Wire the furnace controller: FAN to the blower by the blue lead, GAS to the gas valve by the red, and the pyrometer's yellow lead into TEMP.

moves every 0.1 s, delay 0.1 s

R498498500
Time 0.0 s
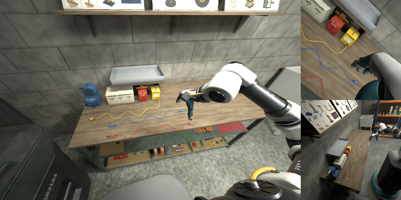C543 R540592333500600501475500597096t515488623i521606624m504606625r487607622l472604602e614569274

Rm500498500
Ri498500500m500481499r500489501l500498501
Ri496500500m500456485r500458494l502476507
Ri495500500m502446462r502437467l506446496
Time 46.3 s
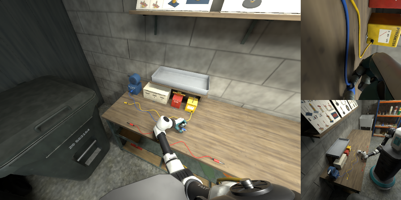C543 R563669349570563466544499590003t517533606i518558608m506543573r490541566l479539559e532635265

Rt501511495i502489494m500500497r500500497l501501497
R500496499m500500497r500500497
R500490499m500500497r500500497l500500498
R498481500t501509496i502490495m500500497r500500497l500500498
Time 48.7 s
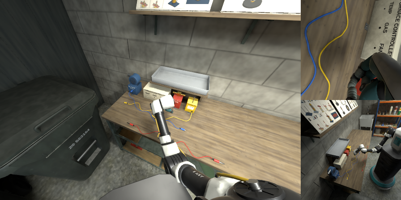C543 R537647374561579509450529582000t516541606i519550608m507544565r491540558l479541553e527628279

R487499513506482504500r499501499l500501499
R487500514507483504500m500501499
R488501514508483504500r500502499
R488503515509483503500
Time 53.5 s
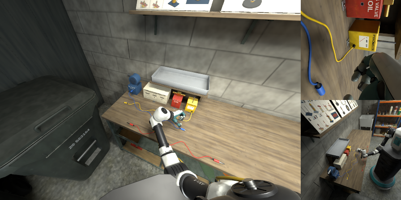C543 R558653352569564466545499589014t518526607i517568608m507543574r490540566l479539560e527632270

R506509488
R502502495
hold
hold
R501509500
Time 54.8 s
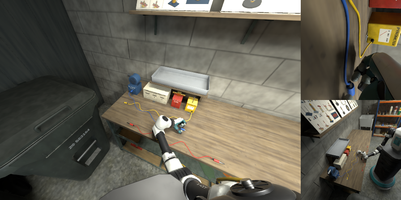C543 R562669349569563464547500588014t518526607i517568608m507543574r490540566l479539560e531634266

Rt500505500i501495500
hold
Ri500495500
Ri500495500
Rt500501500i500495500
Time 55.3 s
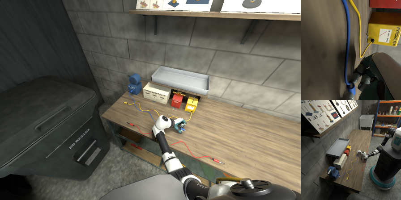C543 R562669349569563464547499588007t517531607i518563608m507543574r490540566l479539560e531634266

Rt501502500i501495500
Rt501503500i501495500
Rt500501500i500499500
Rt500503498i500496498m500500499r500500499l500500499
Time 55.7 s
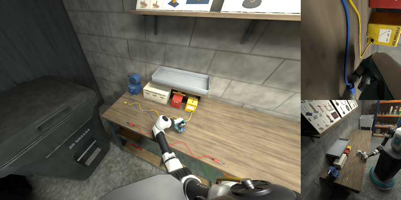C543 R562669349569563464547499588003t518532607i518558608m507543574r490540566l479539560e531634266

Rt501507496i502493495m500500497r500500497l500500497
Rl501500497
R500498499t501507496i502491495m500500497r500500497
R499493499t501508496i501490495m500500497r500500497l501501498
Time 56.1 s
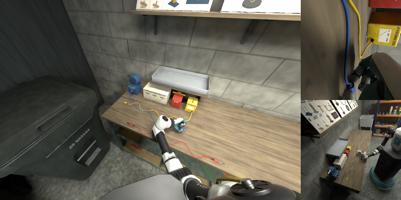C543 R562669349569563464547499588002t518533606i519558608m507543572r490540563l479539557e531634266

R498485500t501509495i501490494m500500497l500500498
R496475503t500505497i500493496m500500497r500500497l500500498
R493470506499499500500t500502498i500496497m500500497l500500498
R489470509496495502500m500500497r500501497l500501498
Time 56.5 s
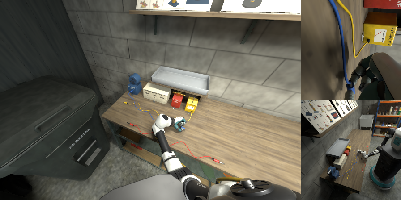C543 R561664350569563464547499589002t518534606i519558608m507543568r490540560l479539555e530634266

R486473511493491505500m500500497l500501498
R484477513491488506500m500500497l500501498
R484481513491485507500i501495498m500501498r499501498
R484485513491484507500
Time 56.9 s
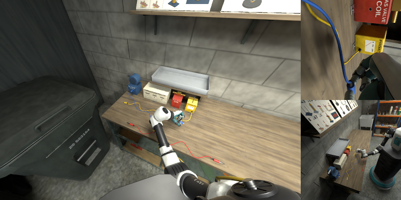C543 R556654354569564466536510593002t518534606i518559608m507543564r490541558l479541552e527632271

R484488513492484507500i501494497m500501499r500501499l500501499
R484490513493483507500i501495498m500501499r500502499
R484491513494482507500
R485493513495482507500i501494497
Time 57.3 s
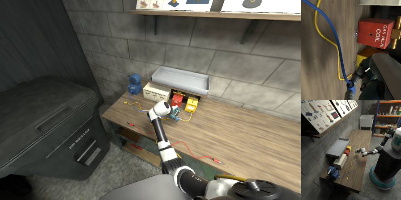C543 R549649361569568475512524596003t518534606i518558608m507545563r490542556l478542551e525630274

R485494513496482507500
R486495514497481506500t499504498i501493496
R486495513498481506500t499503499i501494497
R486497513499481505500t499504498i501493496
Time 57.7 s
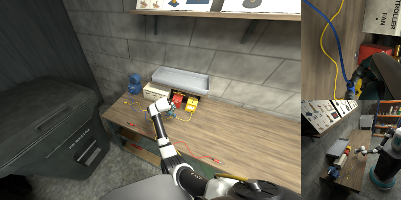C543 R543648367567573489484530594003t518534606i518558608m507545562r490543556l478542551e524628277

R487497513500481505500t500505498i501492496
R487498513501481505500t501506497i502491495
R487498514502481505500t501507496i502490494
R487498515504481504500t501509496
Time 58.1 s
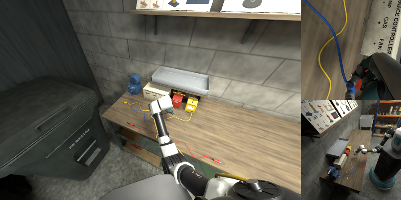C543 R537647373563578506457529586003t518533606i518558608m507545562r490543556l478542551e526628278

R487499515506481504500i502490494
R487501515507481504500t500509495
R487502516508482503500
R488503518509482502500
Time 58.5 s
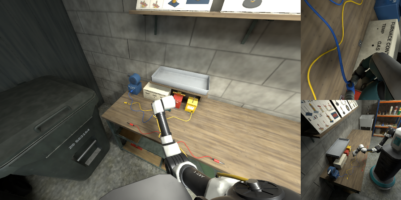C543 R532648381554580528434520572003t518533606i518558608m507545562r490543556l478542551e529628278

R488505520511483502500
R488506522512484502500
R488508523513485501500
R488510527514486501500
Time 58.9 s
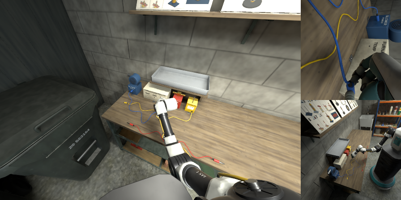C543 R527650390543575551418509556003t518534606i518558608m507545562r490543556l478542551e533629279

R489513529514488501500
R493514531510493500500
R497515529505497500500
R501512524
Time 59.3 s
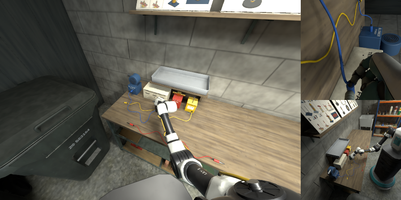C543 R522655403533565569410500543003t518534606i518558608m507545562r490543556l478542551e534627283

R503509516
R502504507
R500500501t500507496i502491494
Rt500503498i501494497
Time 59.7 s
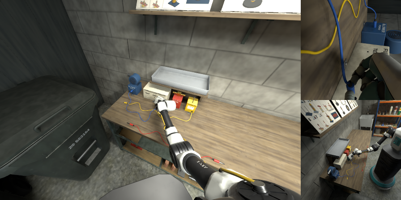C543 R523660410532564570409500542003t518534606i518558608m507545562r490543556l478542551e534622289

Rt500502498i501495497
hold
R500497501
R501494504500499500500
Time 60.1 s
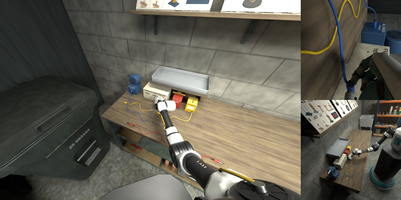C543 R523660410532564570409500542003t518534606i518558608m507545562r490543556l478542551e534622290

R502493506499499500500
R501495506
R501497505
R501497504
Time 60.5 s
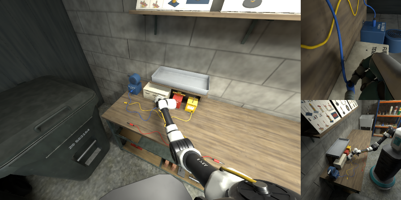C543 R524659413531565570409500541003t518534606i518558608m507545562r490543556l478542551e534620292

R501497503
R501498503
R502498504
R503498505
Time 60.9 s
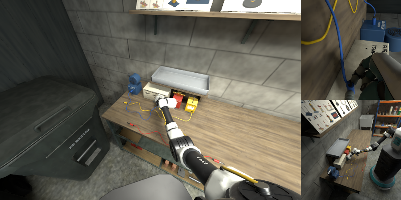C543 R524659415531565569409500541003t518533606i518558608m507545562r490543556l478542551e534618294

R503499505i501494497
R502498503t499504498
Rt499505497i502492496
Rt499506497
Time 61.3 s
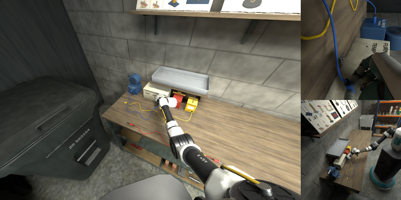C543 R525659416531565569409500541003t519533606i518558607m507545562r490543556l478542551e535617296

Rt499507496i502491495
Rt499506497i501492496
Rt500502499i500497499
Rt500499500i499501500
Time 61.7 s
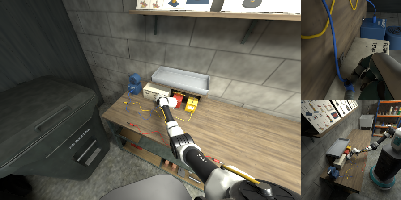C543 R525659416531565569409500541003t519534606i520558607m507545562r490543556l478542551e535617296

Rt500496501i499503500
Rt500494502i500505500
Rt499494500i499508500m500499505r500498504l500498504
Rt499498499i499505500m500499506l500499503
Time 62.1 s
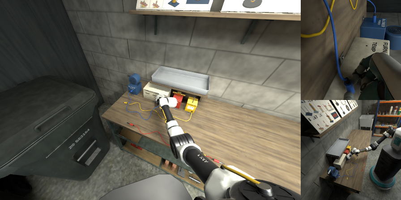C543 R526659417531565570409500541008t519530607i519561607m507545562r490543556l478542551e535617296

Rt499500499m500500506r500498507l501498505
R498498498m500500506l501499503
R496498493m500500505r500500504
R494499488m500499504r500500502l500500502
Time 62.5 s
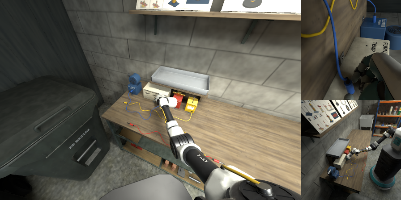C543 R525659417531565570409500541012t518528606i518566607m507544570r490540563l479539556e535617296

R493499485r500500502
R493498486r500500502l500500502
R495498491
Rl501500501
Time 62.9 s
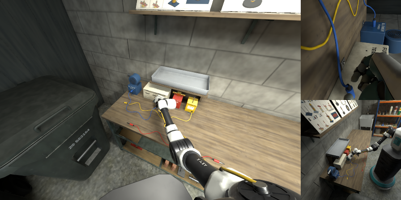C543 R523659412531565570409500541012t518528606i518566607m507543574r490540565l478539558e534621291

Rl501500501
hold
hold
R501499500t500501500i500499500
R502500501t500504499i500496499m500500498r500500498l500500499
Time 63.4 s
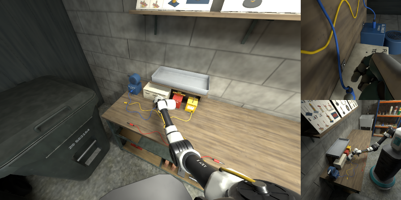C543 R522659411531565570409500541012t518528606i518566607m507543574r490541566l479539559e534621291

Rt500505500i500496500m499500500r500499500l500500501
R500498500i501496501
Ri500496501r500500501l500500501
Rt500502500i500496500
